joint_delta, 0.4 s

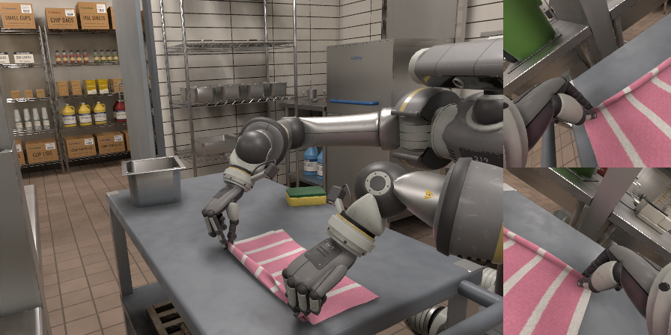R joints 125 56 -82 103 65 -62 57, 783 -202 875, 0 21 -98, 100 -2 0, 0, tips 13 31 105, 14 42 105, 5 38 53, -9 36 47, -18 35 43. L joints 124 36 -81 100 56 -70 70, 788 53 875, 0 -21 -98, -100 3 0, 0, tips 13 -32 105, 14 -44 106, 5 -38 53, -9 -36 47, -18 -36 42. Torso joints 79. Camera 1069 449 1201, -46 -85 -24, -87 48 -4

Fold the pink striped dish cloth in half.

R500500500500500500500518t500487499i498519501m500499509r500498509l500498506 L500500500500500500500518t499514499i499483500m500501508r501502507l501502507
